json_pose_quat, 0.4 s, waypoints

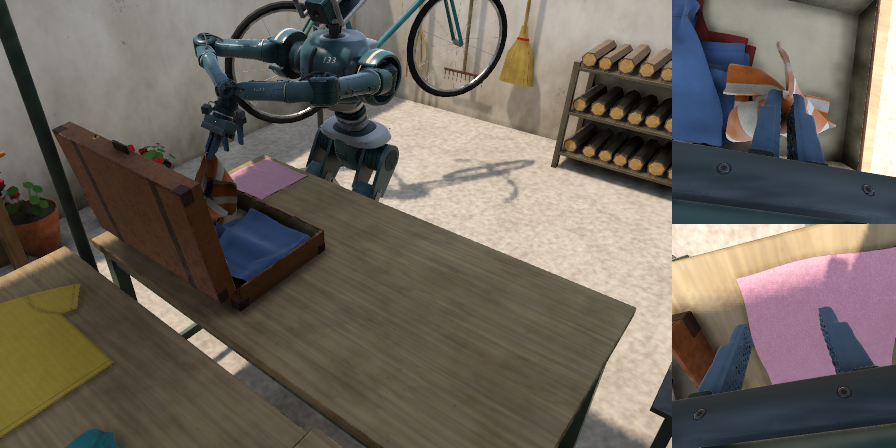R 360 -212 133, 1 0 -100, -100 -4 -1, 59. L 596 -17 245, 56 0 -83, -1 -100 -1, 8. Base. Camera 1440 1313 1013, -60 -57 -56, -67 74 -2
{"right": {"position": [0.360, -0.212, 0.133], "rotation": [0.004, -0.720, 0.694, -0.002], "gripper": 0.059}, "left": {"position": [0.596, -0.017, 0.245], "rotation": [0.002, -0.956, 0.005, -0.294], "gripper": 0.008}, "base": [0.000, 0.000, 0.000]}

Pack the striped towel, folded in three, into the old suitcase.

{"left": {"position": [0.573, -0.024, 0.400], "rotation": [-0.017, -0.907, 0.044, -0.419]}}
